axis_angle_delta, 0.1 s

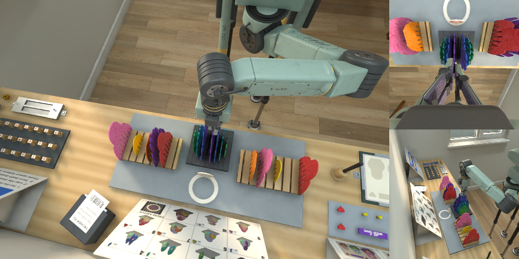R 606 -93 1026, 0 1 -100, 2 -100 -1, 2. Camera 870 -55 1650, -36 -14 -92, -22 97 -6

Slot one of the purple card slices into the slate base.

position: 0.0 0.0 -0.3; rotation: -0.33 -0.94 -0.02 0.1; gripper: 0.0
